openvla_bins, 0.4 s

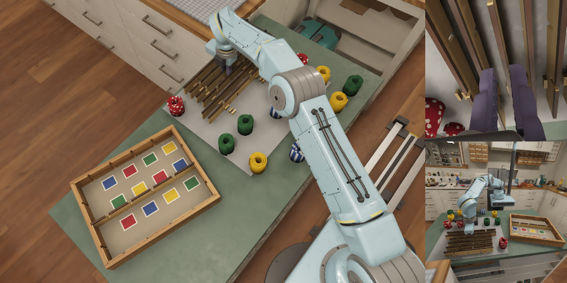R 50 -241 1029, 7 45 89, -75 -57 34, 12. Base. Camera 910, -7 -44 -89

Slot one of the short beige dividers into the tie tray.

130 135 148 128 127 127 43 128 128 128
